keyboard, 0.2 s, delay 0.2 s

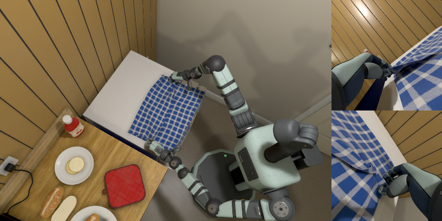R 120 1401 782, -8 100 2, -93 -9 35, 24, tips 12 22 104, 17 59 105, 4 58 105, -10 57 103. L -29 1387 395, -49 69 53, 64 70 -31, 0, tips 12 -40 104, 21 -44 106, 4 -37 104, -10 -36 101. Camera 1417, 4 92 39, 100 -5 0

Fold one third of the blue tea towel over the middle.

R> d3 s1 z12 thumb 0 -4 0 index 0 3 0 middle 0 3 0 ring 0 3 0
